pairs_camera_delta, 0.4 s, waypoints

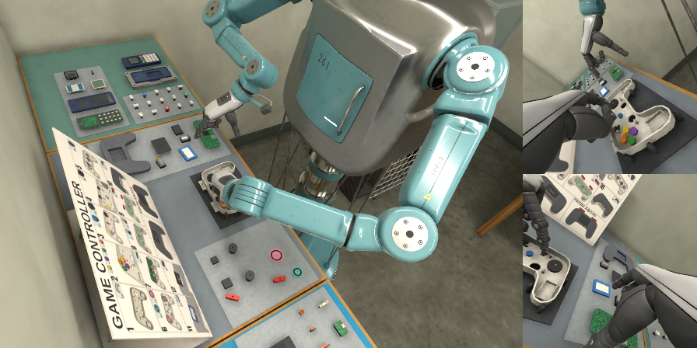R -126 -113 979, -15 64 75, -96 8 -26, 72, tips 15 -12 123, 15 105 124, 6 44 74. L -97 67 865, -21 55 81, 50 77 -40, 0, tips 33 -78 94, 29 -110 121, 6 -40 64. Base. Camera 756, 15 -64 -76

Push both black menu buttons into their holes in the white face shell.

R: position x=+0 y=+0 z=+0 thumb thumb_x=+0 thumb_y=+0 thumb_z=+0 index index_x=+0 index_y=+0 index_z=+0 middle middle_x=+0 middle_y=+0 middle_z=+0 | L: position x=-4 y=+6 z=+12 rotation rx=+0.1 ry=+0.1 rz=+0.5 thumb thumb_x=+0 thumb_y=-1 thumb_z=+0 index index_x=+0 index_y=+0 index_z=+0 middle middle_x=+0 middle_y=+0 middle_z=+0 | base forward=+0 left=+0 turn_left=+0.0
